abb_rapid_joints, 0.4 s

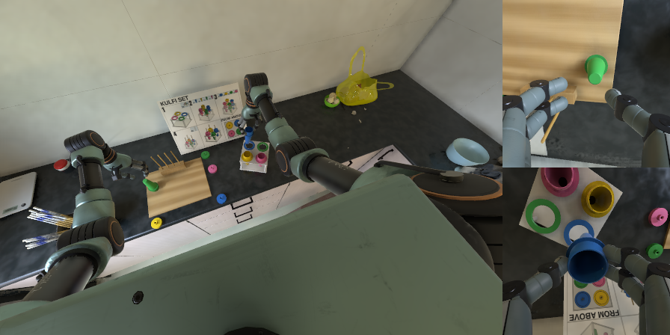R joints 43 -2 56 6 -99 -93, 631 -194 212, -1 12 -99, -8 99 12, 34, tips 0 -26 146, 12 25 147, -12 25 147. L joints 34 14 62 18 -97 -96, 588 337 172, 0 -10 -99, 0 99 -10, 40, tips 0 29 146, 12 -28 147, -12 -28 146. Torso joints 939. Base. Head -20 61. Camera 117 -21 832, 45 -16 -88, -33 -94 0
T_ROB_R: MoveAbsJ [43.4,-1.7,55.7,5.8,-99.1,-92.7], vmax, fine, tool0;
T_ROB_R: g_MoveTo 33.6;
T_ROB_R: Set_thumb [0.0,-25.9,145.6];
T_ROB_R: Set_index [11.5,25.0,146.8];
T_ROB_R: Set_middle [-11.5,24.5,146.8];
T_ROB_L: MoveAbsJ [34.2,14.4,62.0,17.9,-97.3,-96.1], vmax, fine, tool0;
T_ROB_L: g_MoveTo 40.2;
T_ROB_L: Set_thumb [0.0,29.2,145.8];
T_ROB_L: Set_index [11.5,-28.2,147.0];
T_ROB_L: Set_middle [-11.5,-28.0,146.5];
Set_torso [938.6];
Set_base [0.0,0.0,0.0];
Set_head [-19.5,61.3];

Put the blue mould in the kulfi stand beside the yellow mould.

T_ROB_R: MoveAbsJ [43.5,-4.0,54.2,-1.6,-97.5,-92.3], vmax, fine, tool0;
T_ROB_R: g_MoveTo 19.0;
T_ROB_R: Set_thumb [0.0,-13.9,142.3];
T_ROB_R: Set_index [11.5,15.7,144.6];
T_ROB_R: Set_middle [-11.5,15.5,144.6];
T_ROB_L: MoveAbsJ [34.6,12.2,58.8,10.2,-93.9,-96.4], vmax, fine, tool0;
T_ROB_L: g_MoveTo 40.6;
T_ROB_L: Set_thumb [0.0,28.6,145.8];
T_ROB_L: Set_index [11.5,-28.1,147.0];
T_ROB_L: Set_middle [-11.5,-27.7,146.4];
Set_base [0.0,0.1,0.0];
